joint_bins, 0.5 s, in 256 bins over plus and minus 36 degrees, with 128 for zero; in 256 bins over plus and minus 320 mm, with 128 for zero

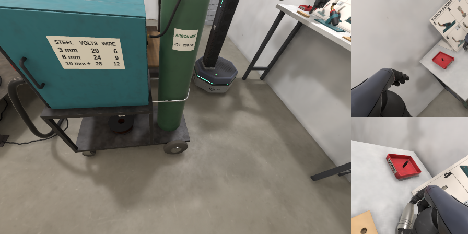R joints -13 32 30 78 15 -82 -52, 580 -181 909, 3 2 -100, 81 58 4, 29, tips 15 17 124, 16 78 125, 6 45 63, -10 43 56, -22 42 50. L joints -44 92 51 113 -69 -115 -64, 440 203 1231, 0 0 -100, -99 17 0, 96, tips 15 12 123, 21 -106 124, 4 -106 125, -13 -107 122, -28 -104 102. Torso joints 654. Base. Camera -824 -1504 1193, 17 60 -78, 98 -13 12

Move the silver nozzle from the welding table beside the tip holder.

128 127 128 125 129 132 127 38 128 128 128 128 128 128 128 128 128 128 128 128 128 128 128 128 128 128 128 128 128 128 255 128 128 128 128 128 128 128 128 128 128 128 128 128 128 128 128 128 128 128
